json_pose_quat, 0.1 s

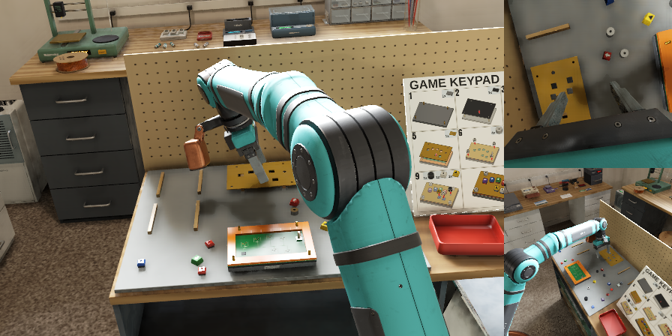R 942 -145 820, -13 -31 -94, -92 39 0, 80. Base. Camera -30 287 1412, 81 -34 -49, -42 -91 -6
{"arm": {"position": [0.942, -0.145, 0.820], "rotation": [0.142, 0.546, -0.820, 0.095], "gripper": 0.080}, "base": [0.000, 0.000, 0.000]}

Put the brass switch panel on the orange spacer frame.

{"arm": {"position": [0.980, -0.158, 0.796], "rotation": [0.172, 0.542, -0.814, 0.116]}}
